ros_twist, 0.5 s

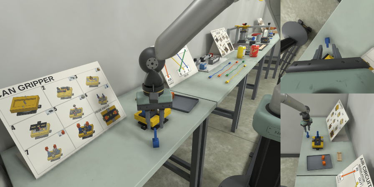R 438 -343 895, 0 0 -100, 70 -71 0, 32. Camera 804 -42 1229, -65 -64 -41, -67 73 -8

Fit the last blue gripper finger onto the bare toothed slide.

twist: {linear: {x: -0.001, y: -0.003, z: -0.079}, angular: {x: 0.00, y: 0.00, z: 0.02}}
gripper: {position: 0.032}
